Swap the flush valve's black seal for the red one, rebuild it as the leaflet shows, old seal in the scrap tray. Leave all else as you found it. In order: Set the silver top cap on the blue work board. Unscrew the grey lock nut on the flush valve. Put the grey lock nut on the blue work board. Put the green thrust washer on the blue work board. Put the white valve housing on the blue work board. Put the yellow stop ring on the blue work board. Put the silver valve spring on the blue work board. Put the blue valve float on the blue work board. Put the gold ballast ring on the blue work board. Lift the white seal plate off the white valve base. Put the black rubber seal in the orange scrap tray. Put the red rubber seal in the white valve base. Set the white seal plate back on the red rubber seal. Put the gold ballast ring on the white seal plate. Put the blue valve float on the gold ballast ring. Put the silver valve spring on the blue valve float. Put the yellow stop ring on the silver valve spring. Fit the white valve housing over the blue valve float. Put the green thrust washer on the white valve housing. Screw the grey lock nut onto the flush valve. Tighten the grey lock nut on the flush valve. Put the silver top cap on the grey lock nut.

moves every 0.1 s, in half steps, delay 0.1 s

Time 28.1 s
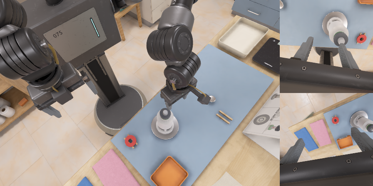C562 R441606299500600500583500556110e379539295 L513647310500600500418500443060e525564368

L466540484500500500497
L486552494
L498552498500500502494
L502548502
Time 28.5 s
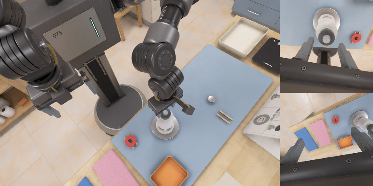C562 R441606299500600500583500556110e379539295 L506654307500600500418500443056e524570364

L502540502
L500524502
hold
hold
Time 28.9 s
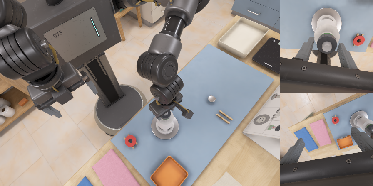C562 R441606299500600500583500556110e379539294 L506661307499600500418500443056e526573363

L500498500500500500460
L500498500500500500460
L500500500500500500460
L500500500500500500460
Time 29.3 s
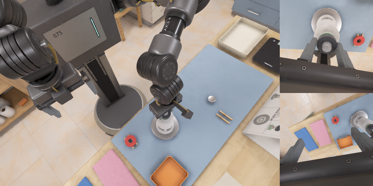C562 R441606299500600500583500556110e379539294 L506661307499600500418500443042e526573363

L502500500500500500490
L502500500500500498490
L502500500500500498490
hold
hold
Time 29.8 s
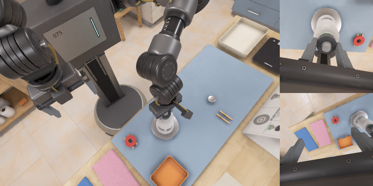C562 R441606299500600500583500556110e379539294 L506661307500600500417500444042e525573363

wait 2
L502500500500488500500
L502500500500476500500
L502500500500460500500e500502500
L502500500500452500500
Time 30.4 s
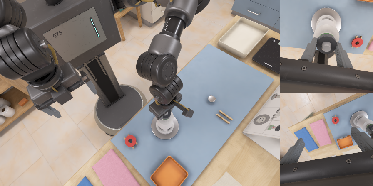C562 R441606299500600500583500556110e379539295 L506661307500600500426500433042e526574363

L502500500500440500500
L502500500500430500500e502502500
L502500500500416500500e498498500
L504500500500406500500
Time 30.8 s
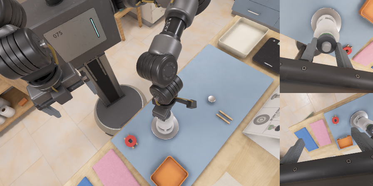C562 R441606299500600500583500556110e379539295 L506661307500600500463500407042e526574363

L504500500500398500500e498498500
L504498502500396500500e500498500
L504498502500394498500e496492500
L504498502502402498500e498498500
